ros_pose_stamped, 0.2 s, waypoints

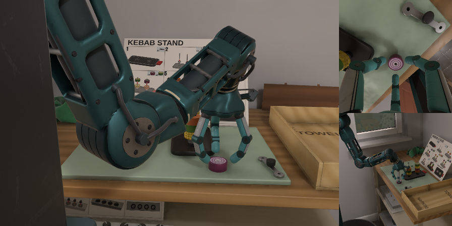R 415 -257 48, 0 0 -100, -100 -7 0, 51, tips 0 -34 152, 30 17 153, -29 17 152. Camera -232 -166 331, 96 3 -28, 3 -100 0
pose: {position: {x: 0.4150, y: -0.2567, z: 0.0485}, orientation: {x: -0.731, y: 0.682, z: 0.001, w: 0.001}}
gripper: {position: 0.0512}
thumb: {thumb_x: 0.0000, thumb_y: -0.0336, thumb_z: 0.1522}
index: {index_x: 0.0297, index_y: 0.0171, index_z: 0.1526}
middle: {middle_x: -0.0292, middle_y: 0.0169, middle_z: 0.1523}

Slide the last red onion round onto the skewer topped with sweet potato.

pose: {position: {x: 0.4147, y: -0.2584, z: 0.0434}, orientation: {x: -0.731, y: 0.682, z: 0.000, w: 0.001}}
gripper: {position: 0.0511}
thumb: {thumb_x: 0.0000, thumb_y: -0.0332, thumb_z: 0.1522}
index: {index_x: 0.0298, index_y: 0.0171, index_z: 0.1525}
middle: {middle_x: -0.0293, middle_y: 0.0170, middle_z: 0.1523}
